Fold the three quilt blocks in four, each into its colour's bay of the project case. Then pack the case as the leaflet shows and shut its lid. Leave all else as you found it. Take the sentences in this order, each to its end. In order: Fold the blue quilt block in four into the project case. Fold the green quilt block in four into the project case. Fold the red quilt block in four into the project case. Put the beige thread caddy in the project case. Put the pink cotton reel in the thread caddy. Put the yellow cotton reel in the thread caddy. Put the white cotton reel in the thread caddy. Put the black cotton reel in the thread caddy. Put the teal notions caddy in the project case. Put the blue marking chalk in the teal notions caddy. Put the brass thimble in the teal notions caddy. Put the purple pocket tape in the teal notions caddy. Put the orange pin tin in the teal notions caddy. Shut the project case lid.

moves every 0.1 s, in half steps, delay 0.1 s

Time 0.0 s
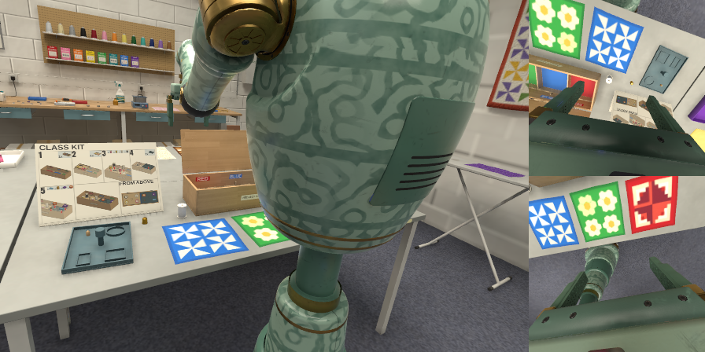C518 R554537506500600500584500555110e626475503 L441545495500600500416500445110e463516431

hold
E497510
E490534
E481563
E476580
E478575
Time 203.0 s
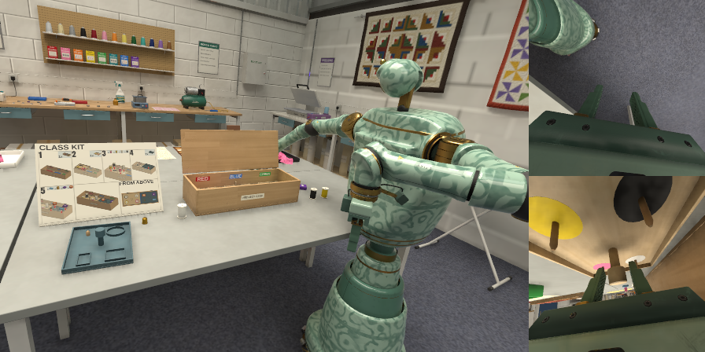C518 R492635651440571462553500415042e571554635 L566595411500600500463500407049e629540374

R501500499500500500460
hold
R500498500
hold
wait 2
R501486501
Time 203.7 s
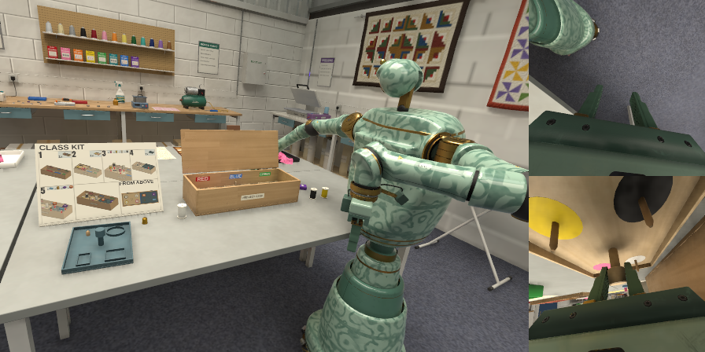C518 R492635651440571462553500415027e571554635 L566595411500600500463500407049e629540374

R500470503
R505450507
R512440511
R521454516
R529478518
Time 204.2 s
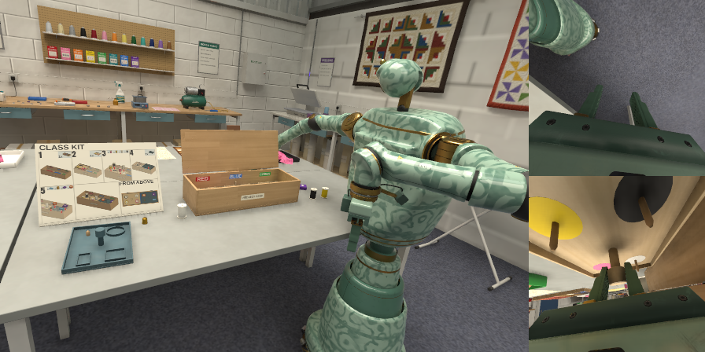C518 R493625653440571463553500415027e574547638 L566595411500600500463500407049e629540374

R539492525
R548494530
R557496533
R561496537
R564496539
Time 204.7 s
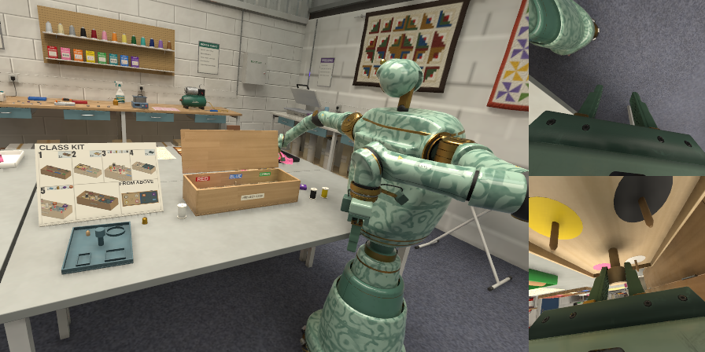C518 R505623660440571462553500415027e579541640 L567595411500600500463500407049e629540374

R564498539
R563498535
R560496535
R561496537
R566498538
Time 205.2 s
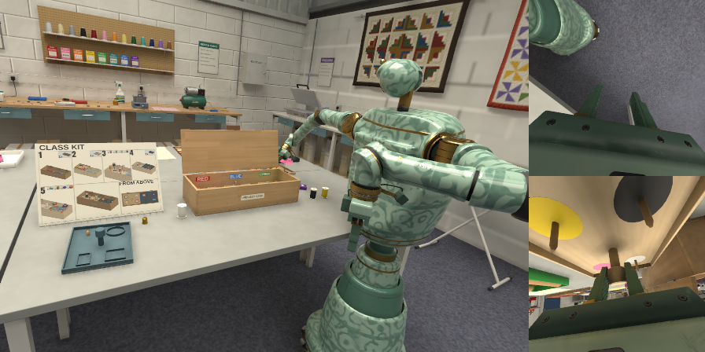C518 R522622670440571462553500415027e582539641 L567595411500600500463500407049e629540374

R568498538
R568498538
R567498536
R562496532
R557496527
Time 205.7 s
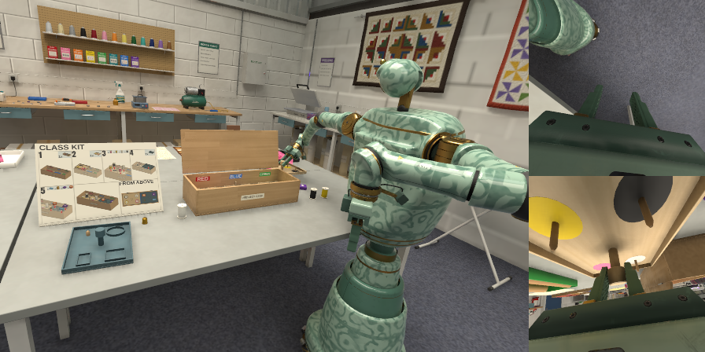C518 R539622680440571462553500415027e582543641 L567595411500600500463500407049e629540374

R551496522
R540496512500504500500
R530492503500508500500
R525486496500512500500
R526482489499514499500e519432506 Le499500499
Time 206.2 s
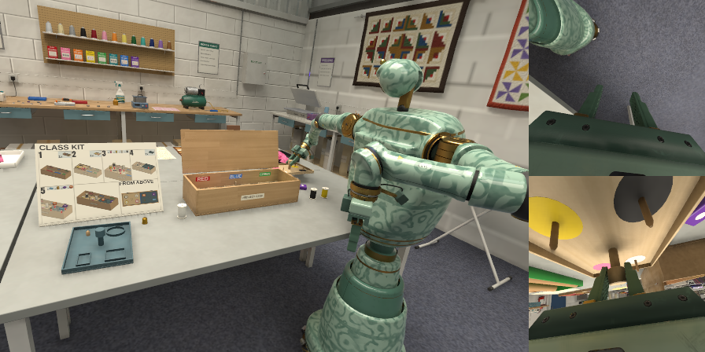C518 R550621684439571465550500413027e583545641 L566595411500600500463500407049e629540374

R529476480499514499500
R534470471500514500500
R537464466500514500500
R538462461499514499500
R540458456499514499500
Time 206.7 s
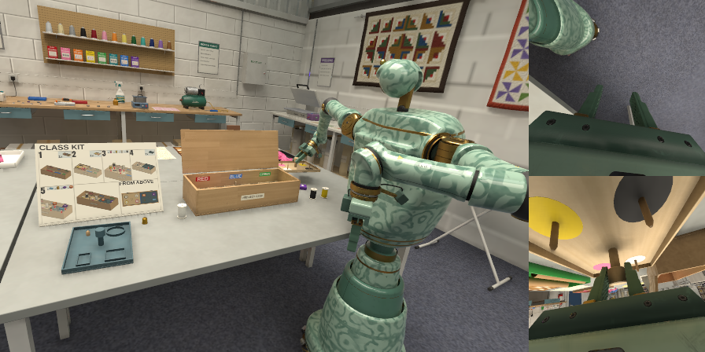C518 R559614677434571474537500407027e590525642 L567595411500600500463500407049e629540374

R542454451499514499500e539418478
R541452446500514500500e561418474
R541452446499514501500e576424469
R536458452499512501500e572440471
R527468465499508499500e555458475
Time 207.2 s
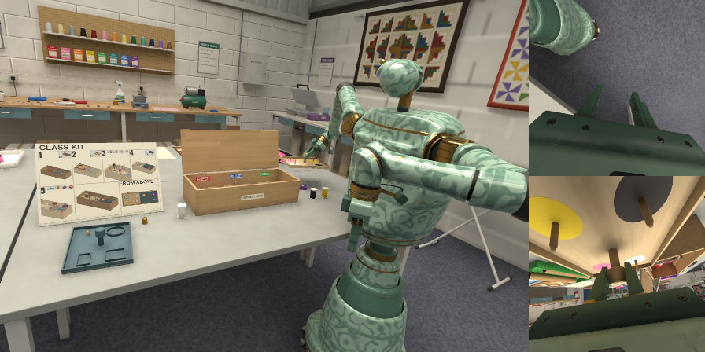C518 R569602664431571484523500403027e604503636 L567595411500600500463500407049e629539374

R513484482499504499500
R504494496
R500498500
hold
hold
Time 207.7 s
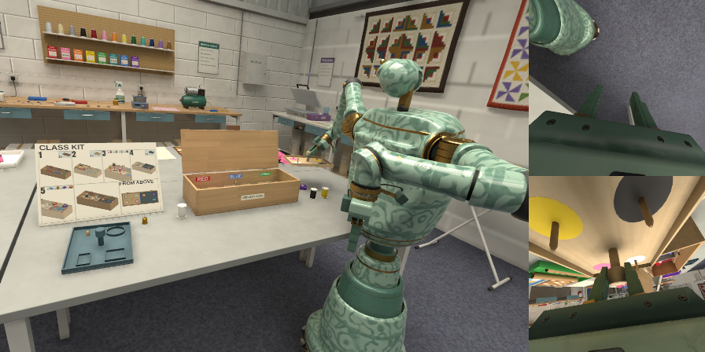C518 R572599660431571485521499402027e611498632 L566595411500600500463500407049e629539374

B501502498
B504504495
B506508491
B509511487
B511514483
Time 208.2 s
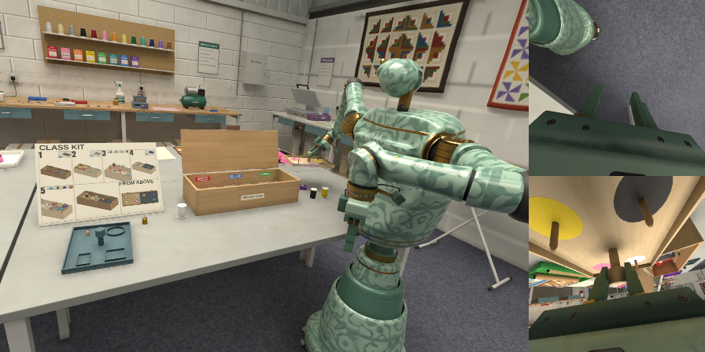C518 R573599659431571486519499402027e612498630 L563595410500600500462500408049e626539372

B514517479
B517520475
B519523472
B521526469
B524529465
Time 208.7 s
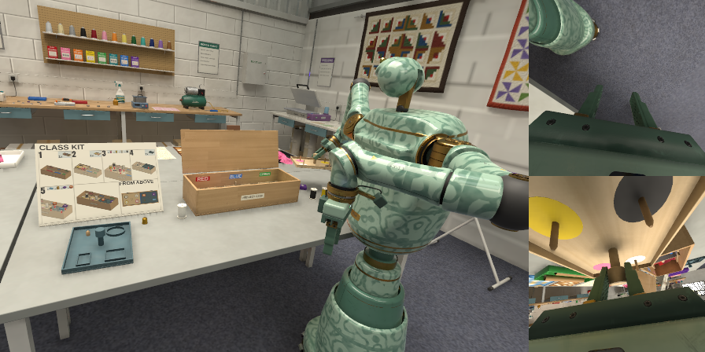C518 R581599652430571493510499400027e617498621 L549595404500600500453500411049e610539362

B526531462
B528534459
B530536456
B532538454
B534539452
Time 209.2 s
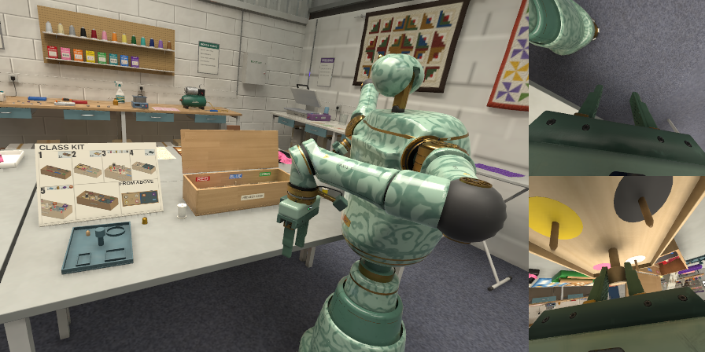C518 R594599637430571503495499400027e624498602 L525595398500600500441500419049e579539347

B535541449
B536543447
B538544446
B539545444
B540546443
